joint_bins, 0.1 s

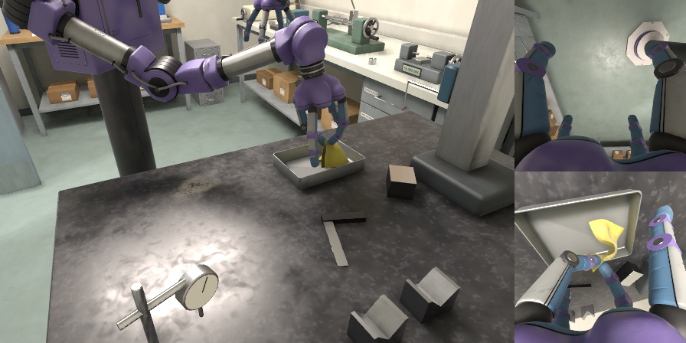R joints 52 -16 59 27 -116 50, 795 -88 97, 28 1 -96, 96 -6 28, 0, tips 0 -12 176, 123 0 175, 1 8 174, -116 0 177. L joints -8 131 121 -78 74 -85, 444 406 243, 0 0 -100, 0 -100 0, 195, tips 0 110 179, 110 0 179, 0 -110 179, -110 0 179. Camera 955 -931 528, -34 77 -53, 92 39 -2

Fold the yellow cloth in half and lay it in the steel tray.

129 128 127 129 127 128 1 128 128 128 128 128 128 128 128 128 128 128 128 128 128 128 128 128 128 255 128 128 128 128 128 128 128 128 128 128 128 128
